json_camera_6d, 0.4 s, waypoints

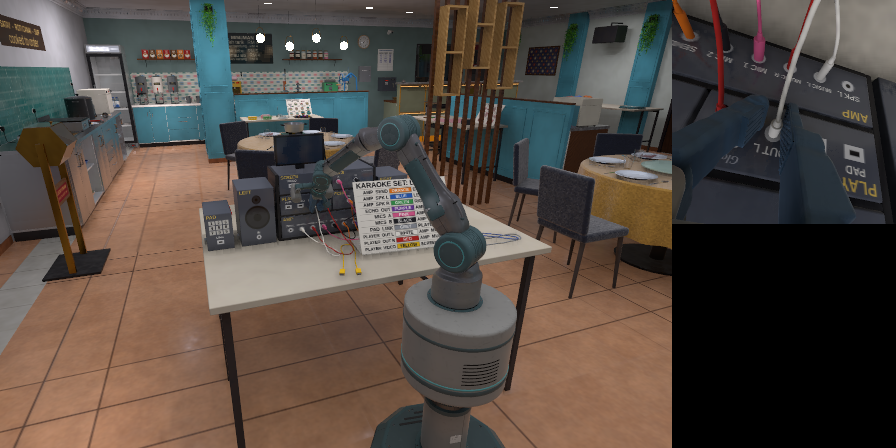R -99 -68 1755, -20 50 84, -95 12 -30, 18. Base. Camera 1511, -1 -93 -36
{"arm": {"position": [-0.099, -0.068, 1.755], "rotation": [0.256, 0.855, -0.451, -0.945, 0.124, -0.302], "gripper": 0.018}, "base": [0.000, 0.000, 0.000]}

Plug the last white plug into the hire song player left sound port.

{"arm": {"position": [-0.096, -0.074, 1.738], "rotation": [0.255, 0.854, -0.453, -0.946, 0.123, -0.300], "gripper": 0.018}, "base": [0.000, 0.000, 0.000]}
